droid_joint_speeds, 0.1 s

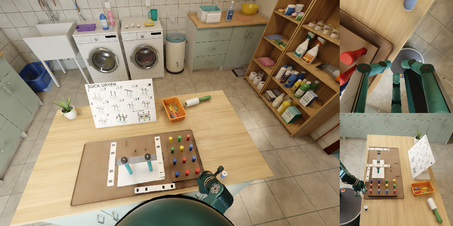R joints 43 -10 107 37 -74 117, 340 -145 906, 7 -1 -100, -96 -29 -6, 28, tips 0 -23 152, 19 11 152, -19 11 152. Torso joints 842. Base. Head 5 49. Camera 108 5 1735, 66 5 -75, 8 -100 0

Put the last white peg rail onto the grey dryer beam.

[-0.42, -0.34, 0.26, -0.02, -0.50, -0.86, 0.81, 0.000, 0.000, 0.000, 0.000, 0.000, 0.000, 0.000, 0.000, 0.000, 0.000, 0.000, 0.000, 0.00, 0.00, 0.00]
